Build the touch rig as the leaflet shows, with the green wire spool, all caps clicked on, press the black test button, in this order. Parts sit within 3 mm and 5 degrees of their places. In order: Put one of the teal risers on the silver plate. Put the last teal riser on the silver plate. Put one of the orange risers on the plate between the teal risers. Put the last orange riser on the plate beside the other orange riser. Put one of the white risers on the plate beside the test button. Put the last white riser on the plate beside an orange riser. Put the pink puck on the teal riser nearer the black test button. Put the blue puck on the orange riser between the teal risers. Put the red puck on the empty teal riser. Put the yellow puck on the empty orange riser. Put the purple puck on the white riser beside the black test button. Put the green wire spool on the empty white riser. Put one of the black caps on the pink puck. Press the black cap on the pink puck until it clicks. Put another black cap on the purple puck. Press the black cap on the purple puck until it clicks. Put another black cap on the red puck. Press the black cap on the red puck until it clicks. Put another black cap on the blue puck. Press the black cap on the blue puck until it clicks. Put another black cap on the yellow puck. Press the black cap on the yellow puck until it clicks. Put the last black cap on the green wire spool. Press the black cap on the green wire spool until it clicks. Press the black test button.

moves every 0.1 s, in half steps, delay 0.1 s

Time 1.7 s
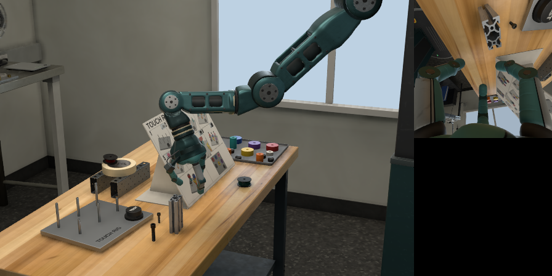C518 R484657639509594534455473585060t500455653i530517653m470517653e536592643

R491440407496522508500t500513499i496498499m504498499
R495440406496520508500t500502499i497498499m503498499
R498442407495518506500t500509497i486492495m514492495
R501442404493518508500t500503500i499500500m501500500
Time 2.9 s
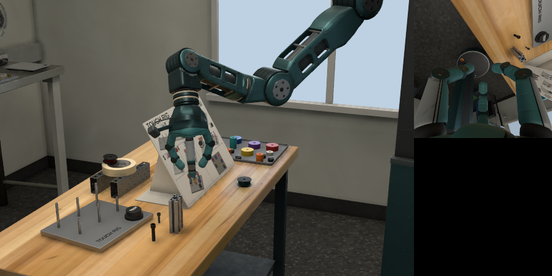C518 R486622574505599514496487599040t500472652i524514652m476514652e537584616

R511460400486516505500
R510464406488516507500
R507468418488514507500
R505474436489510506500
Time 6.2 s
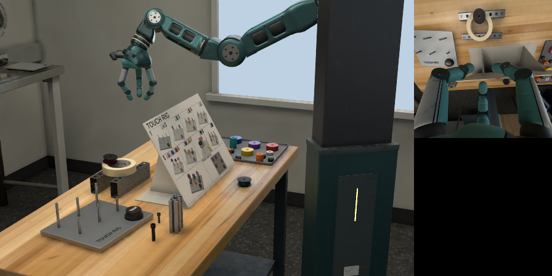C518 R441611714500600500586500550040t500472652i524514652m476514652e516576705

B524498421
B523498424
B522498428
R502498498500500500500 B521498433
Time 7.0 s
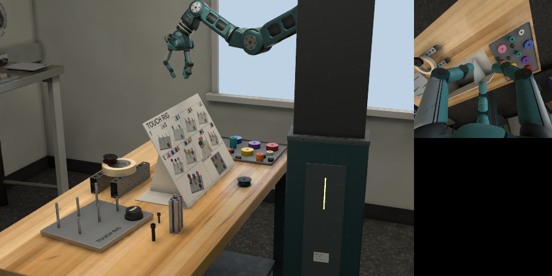C518 R474611792500600500600500510040t500472652i524514652m476514652e539576753

B513499459
B511499465
R499500498 B508499472
R499500498 B506499478
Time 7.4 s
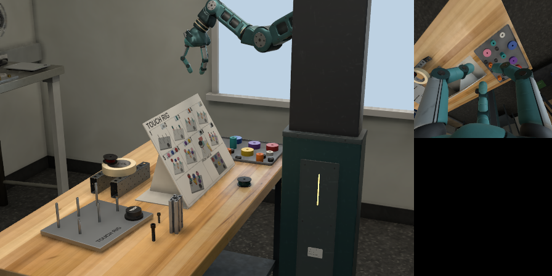C518 R488611810500600500600500498040t500472652i524514652m476514652e549576765

B504499485
R498500497 B502499493
R498500497
hold
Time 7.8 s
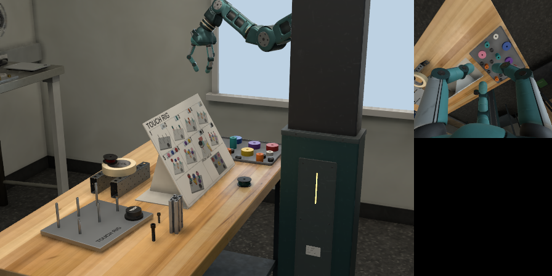C518 R493611815500600500600500495040t500472652i524514652m476514652e553576768

hold
hold
B500500500
R500502500
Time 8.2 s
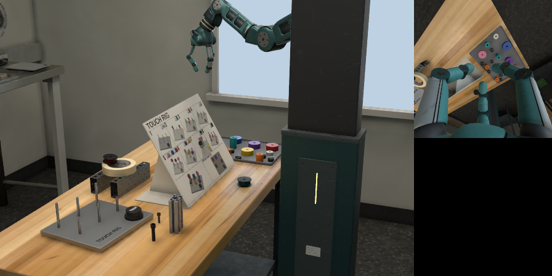C518 R493611814500600500600500495040t500472652i524514652m476514652e553576768

R500510500e500510500
R500522500e500522500
R502532499e500532500
R500538500e500538500
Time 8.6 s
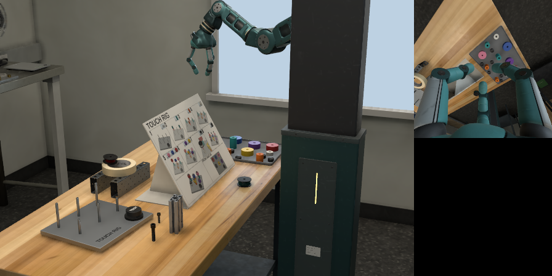C518 R493615814500600500600500495040t500472652i524514652m476514652e553578768

R500546500e500544500
R500550500e502546499
R500548500e502544499
R500542500e500542500
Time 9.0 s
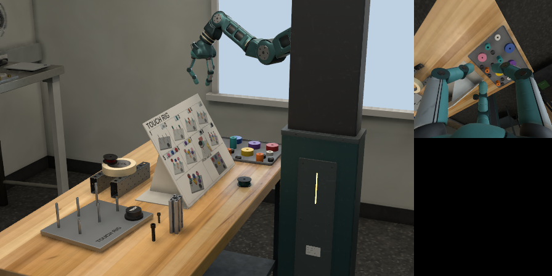C518 R493625814500600500600500495040t500472652i524514652m476514652e553587768

R500540500e500542500
R500542500e500542500
R500538500e500540500
R502540499e500540500
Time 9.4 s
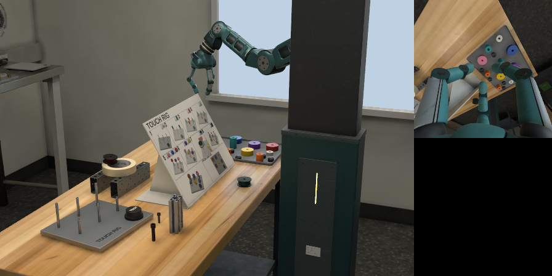C518 R493633814500600500600500495040t500472652i524514652m476514652e553596768

R500538500e500540500
R500542500e500542500
R500540500e500542500
R502542499e500542500
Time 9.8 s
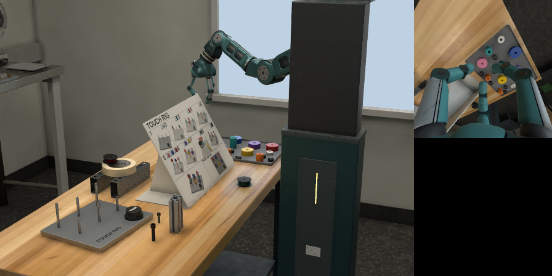C518 R493642814500600500600500495040t500472652i524514652m476514652e553605768

R500538500e500540500
R500538500e500540500
R500540500e500540500
R500540500e500540500
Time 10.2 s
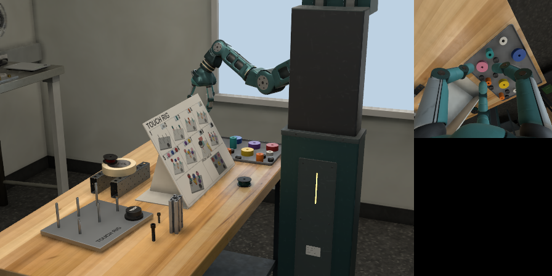C518 R493652814500600500600500495040t500472652i524514652m476514652e553614768

R500542500e500542500
R500540500e500542500
R502540499e500542500
R500540500e500540500
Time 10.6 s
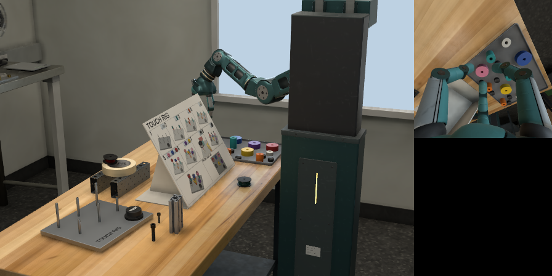C518 R493661814500600500600500495040t500472652i524514652m476514652e553623768

R500540500e500540500
R500534500e498538501
R500524500e499534503
R500514500e498520501
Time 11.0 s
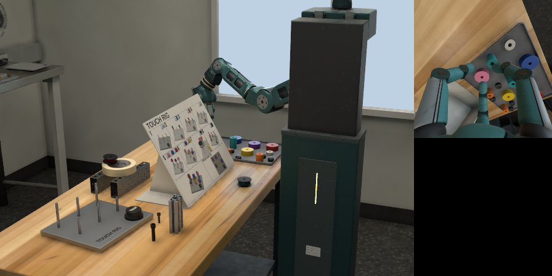C518 R493669814500600500600500495040t500472652i524514652m476514652e553632768

hold
hold
R502502499
hold
hold
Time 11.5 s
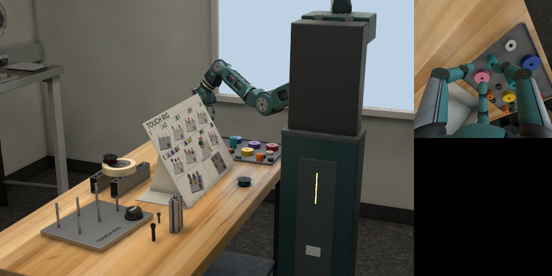C518 R493670814500600500600500495040t500472652i524514652m476514652e553634768

E504500
E522499
E552496
E587494
E615492
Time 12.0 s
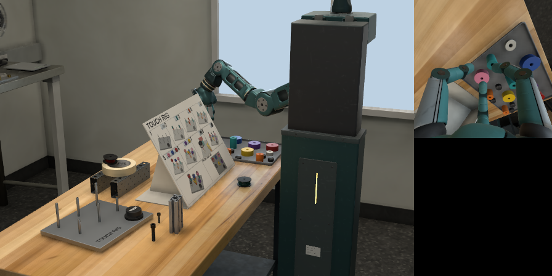C518 R493670814500600500600500495040t500472652i524514652m476514652e553635768

E631491
E632491
E618492
E590494
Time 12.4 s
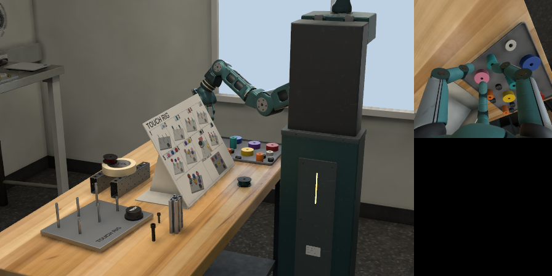C518 R493670814500600500600500495040t500472652i524514652m476514652e553635768

E553497
hold
hold
hold
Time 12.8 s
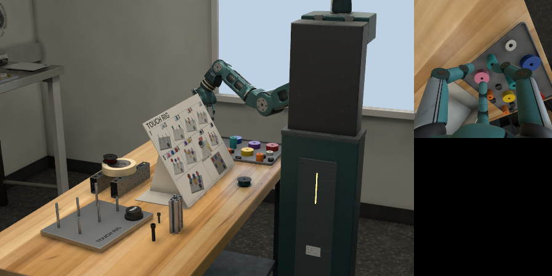C518 R493670814500600500600500495040t500472652i524514652m476514652e553635768

hold
hold
hold
R507514505
R516530508
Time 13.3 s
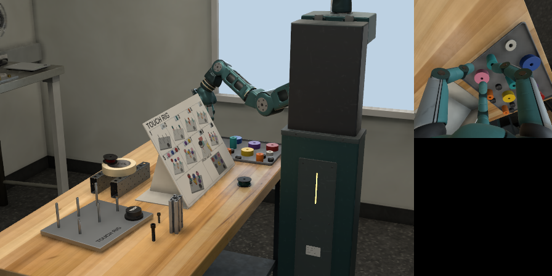C518 R493670814500600500600500495040t500472652i524514652m476514652e553635768

R525542512
R527544514
R517542511
R507538503t500503500i498499500m502499500
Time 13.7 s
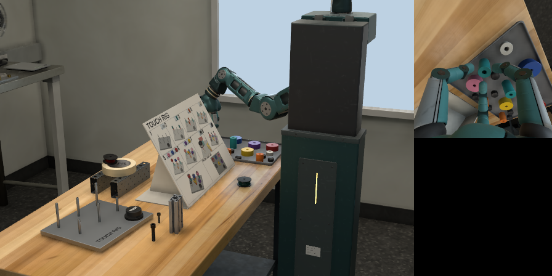C518 R498679817500600500600500495040t500472652i524514652m476514652e557639768

R503532499t500508500i493496500m507496500
R500522500t500512500i490494500m510494500
R500512500t500512500i489494500m511494500
R500504500t500502499i498499499m502499499
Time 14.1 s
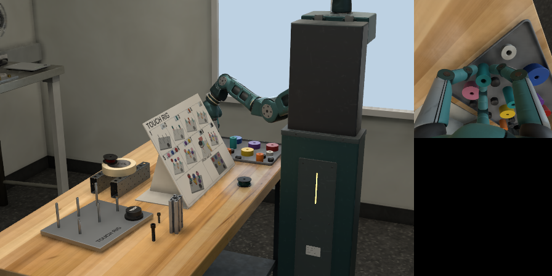C518 R498685817500600500600500495025t500480653i518510653m482511653e558641768

Rt500504496i493496495m508496495
Rt500509494i487493491m514492491
Rt500512494i484491491m516491491
hold
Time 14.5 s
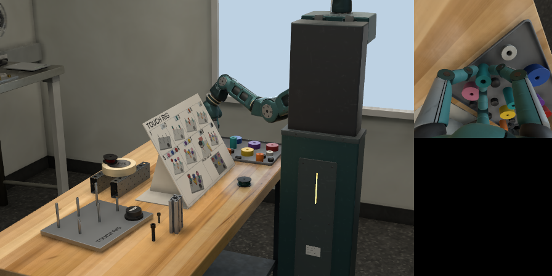C518 R498685817500600500600500495023t500481652i517510652m483510652e558641768

Ri486492493
hold
Rt500507497i491495496m510494495
hold
R500496500
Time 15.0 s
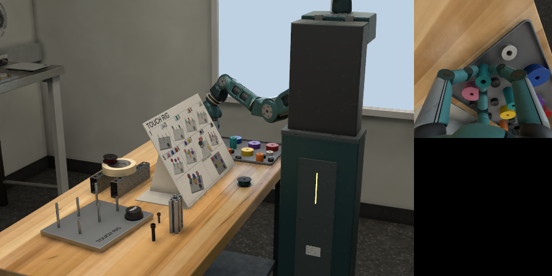C518 R498685817500600500600500495023t500481652i517510652m483510652e558641768

R499480502500502500500i490494495
R499458508500506500500
R493440525500516500500
R487428544500528500500
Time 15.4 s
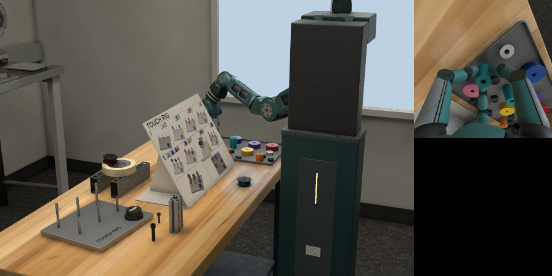C518 R498683818500600500600500494023t500481652i517510652m483510652e558639768

R486420554500536500500
R487418557500538500500
R488418555500536500500
R492424548502534501500t500508497m511493494
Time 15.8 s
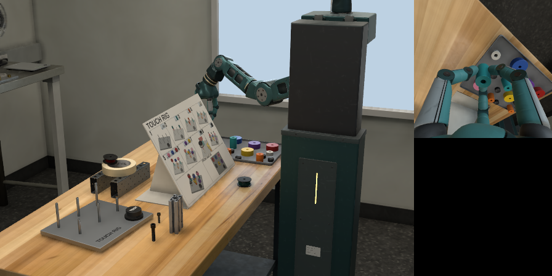C518 R495665829500600499595500469023t500481652i517510652m483510652e553624775

R495442536502526501500t500509496i488493494m513492493
R498462523502516501500t500510496m513492493
R498482510i487492493m513492493
Rm513492493
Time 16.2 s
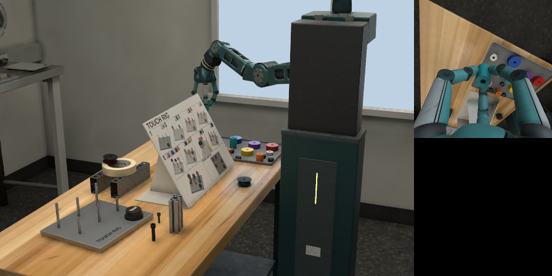C518 R494652837500600500587500451023t500481652i517510652m483510652e550609779

R500500500
hold
hold
R500500500500502500500 B496500501
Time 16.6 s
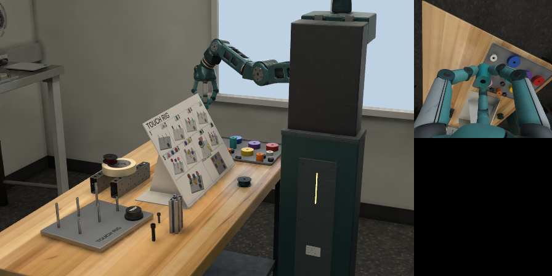C518 R494651837500600500587500451022t500481652i517510652m483510652e550609779

B488500504
B478500507
B470500510
Rt500507497i491494496m510493495 B462500512
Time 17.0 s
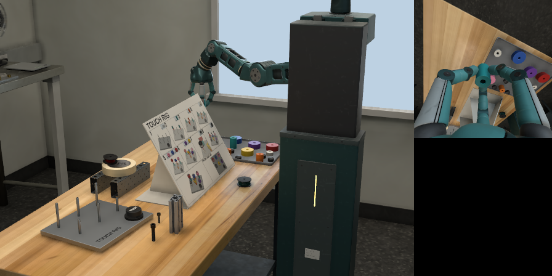C518 R489652830500600500587500451022t500481652i517510652m483510652e547609774

R500498496m510493495 B455499515
Rm510493495 B449499517
Rm510493495 B443499518
B438499518
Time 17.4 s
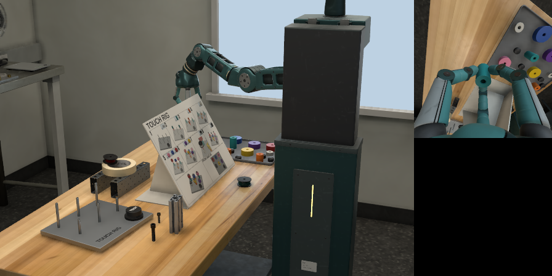C518 R474652806500600500590500455023t500481652i517510652m483510652e536609754

B434499521
R499498497 B432499522
B430499523
B430498523
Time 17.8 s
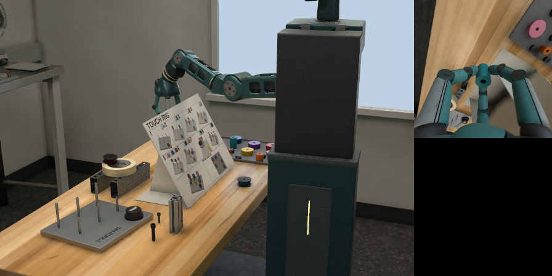C518 R456651771500600500592500461023t500481652i517510652m483510652e522609725

B430498524
B433499522
B436499519
B440499520
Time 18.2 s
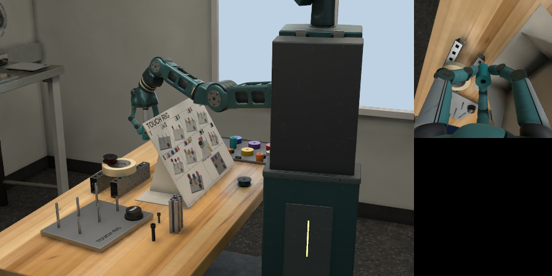C518 R440651734500600500595500468023t500481652i517510652m483510652e508609692

R502500501 B445499519
Ri491494495m510493495 B451499516
Ri491494495m510493495 B458499513
R502500504i491494495m510493495 B466499510
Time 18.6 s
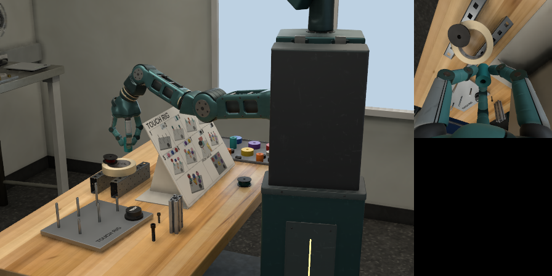C518 R428651704500600500596500473023t500481652i517510652m483510652e499609665

Ri491494496m510493495 B474500508
Ri491494496m510493495 B482500505
Ri491494496m510493495 B491500503
Ri491494495m509493495 B497500506
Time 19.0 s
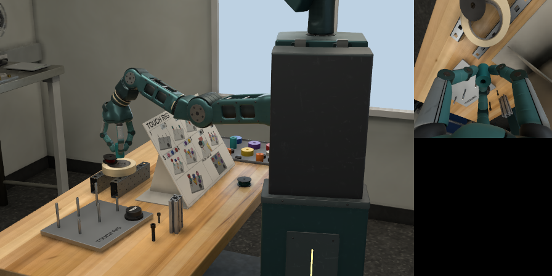C518 R425651691500600500597500475023t500481652i517510652m483510652e495609651

Rt500508497i490493495m510493495 B500500518
R500500500i490493495m510493495 B501500535
Ri490493495m510492494 B501500551
R496500492501498498500t500508496i490493495m510492494 B500500561
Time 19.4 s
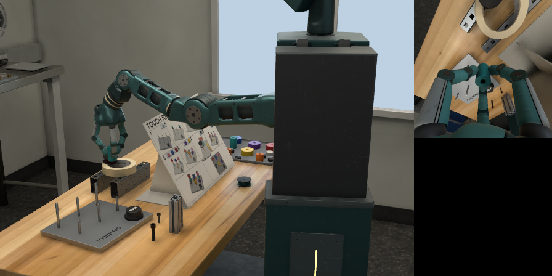C518 R418651682499600500598501482023t500481652i517510652m483510652e492609647

Ri490493495m510492494 B500500567
Ri490493495m510493495 B500500569
Ri491493495m510492495 B500500566
Ri491493495m510492495 B500500558
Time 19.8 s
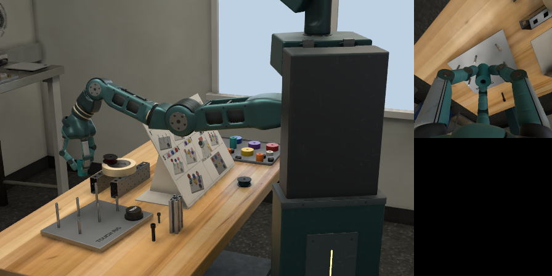C518 R400651650500600501600500503023t500481652i517510652m483510652e480609632

Ri491493495m510492495 B500500547
R501498502i491493496m510492495 B500500532
R500498504i491493496m510492495 B500500515
R501498506498502501500i491493496m510492495
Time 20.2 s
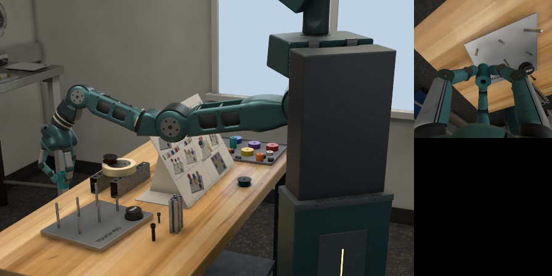C518 R393651630500600501599500515023t500481652i517510652m483510652e474609620

Ri490493495m510492495
R501500502i490493495m510492495
Ri491493495m510492495
Ri491493495m510492495
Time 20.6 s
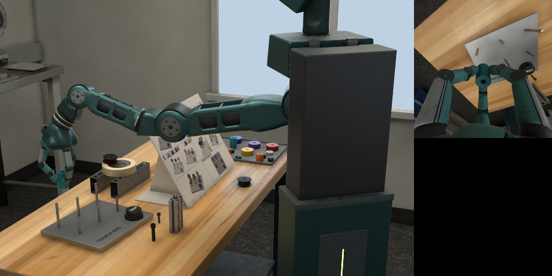C518 R393651631500600500599500514023t500481652i517510652m483510652e474609620

Ri491493495m510492495
Ri491493495m509492495
Ri491493495m509492495
Ri491493495m509492495
Ri491493496m509492495
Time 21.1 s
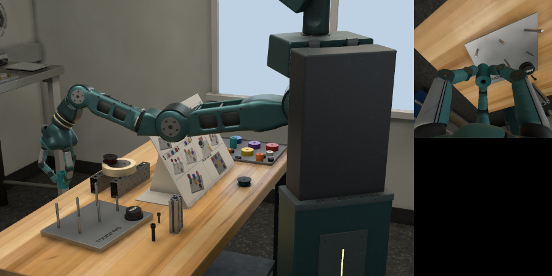C518 R393651631500600500599500514023t500481652i517510652m482510652e474609620

R505502513500502500500i491493496m509492495
R512506532500506500500i491493495m509492495
R523512558500510500500i491493495m509492495
R533514578499514498500i491493495m509492495
